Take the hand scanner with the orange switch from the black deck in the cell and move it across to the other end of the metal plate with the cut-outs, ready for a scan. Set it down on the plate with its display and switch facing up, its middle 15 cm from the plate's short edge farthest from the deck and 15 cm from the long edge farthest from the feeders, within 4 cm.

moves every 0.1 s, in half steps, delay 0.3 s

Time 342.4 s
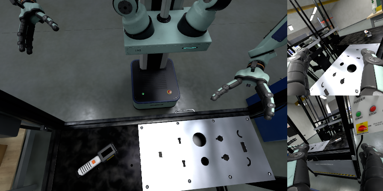C565 R391615370541518410414540469153t500408677i515590678m485590678e414530423 L598624298445509417427543553152t500592677i515409678m485409678e647534383

hold
R508506488504500498500t500504500i500497500m500497500 L502506504
R520518469510498495500t500507500i500493500m500493500 L504514514500502503500
R533528446515498492500t500510500i500490500m500490500 L507524522
R543536431521498489500t500510500i500489500m500489500 L508532526502502504500
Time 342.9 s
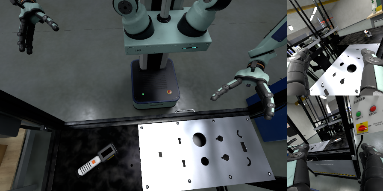C565 R391615370541518410414541469153t500408677i515590678m485590678e414530423 L598624298445509417427543553152t500592677i515409678m485409678e647534383

R551538422523496489500t500509500i500490500m500490500 L510538533502504504500
R554538419525496490500t500507500i500490500m500490500 L513542539500504506500
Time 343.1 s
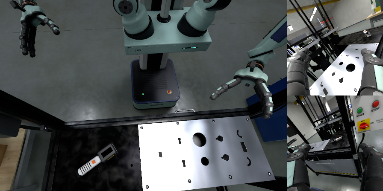C565 R395618364542522412416545471146t500415677i515583679m485583679e415530420 L599627301445508417427542553152t500592677i515409678m485409678e649536382

R555536418526498492500t500506499i500490499m500490499 L515546546500504506500
R556536416527498494500t500506499i500490499m500490499 L517546550502506507500
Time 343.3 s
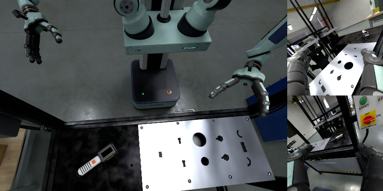C565 R400623356545527415418551473132t500422677i515576679m485576679e416529416 L600631304444508418427541554152t500592677i515409678m485409678e652540381

R559534416525496496500t500506500i500489500m500489500 L517546553502506507500
R559532416524496497500t500508500i500495500m500495500 L517544553502506507500
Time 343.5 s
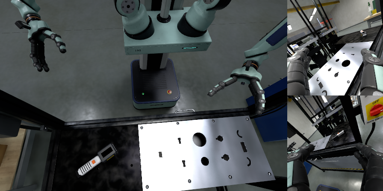C565 R404626349547532417420556476125t500425677i515572679m485572679e417528414 L601634308443507418427540555152t500592677i515409678m485409678e654542380

R561528417525498499500t500508500i500494500m500494500 L517542553500506506500
R562526419526498501500t500509500 L518540554500504506500
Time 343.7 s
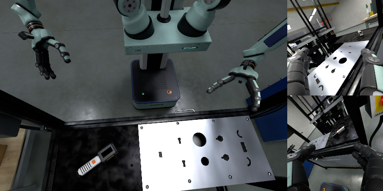C565 R411630340549538421422560481115t500428676i515565678m485565678e419527410 L603639313441506419427538557152t500592677i515409678m485409678e658547380

R564524420524500503500t500499500 L520538553502504507500
R564522420523500504500t500508501i500490500m500490500 L518536551503506505500
